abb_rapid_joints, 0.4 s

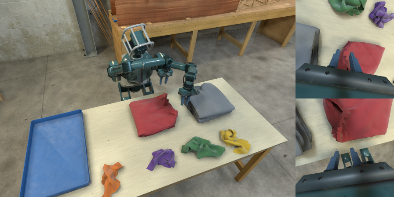R joints 128 -13 -91 77 -54 97 89, 310 134 1007, 3 -13 -99, 0 -99 13, 34. L joints 104 30 -76 65 -86 100 38, 587 184 1017, 19 -16 -97, -1 -99 16, 30. Torso joints 248. Base. Camera 1342 -356 1938, -67 23 -70, 33 95 0
T_ROB_R: MoveAbsJ [127.8,-13.4,-91.1,76.6,-53.7,96.9,89.2], vmax, fine, tool0;
T_ROB_R: g_MoveTo 34.4;
T_ROB_L: MoveAbsJ [104.3,30.1,-76.4,65.4,-86.3,99.7,37.9], vmax, fine, tool0;
T_ROB_L: g_MoveTo 29.5;
Set_torso [248.4];
Set_base [0.0,0.0,0.0];

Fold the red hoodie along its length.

T_ROB_R: MoveAbsJ [126.6,-8.2,-91.6,83.0,-54.6,94.4,89.9], vmax, fine, tool0;
T_ROB_R: g_MoveTo 77.7;
T_ROB_L: MoveAbsJ [105.2,38.8,-76.4,70.7,-86.2,103.9,34.2], vmax, fine, tool0;
T_ROB_L: g_MoveTo 0.0;
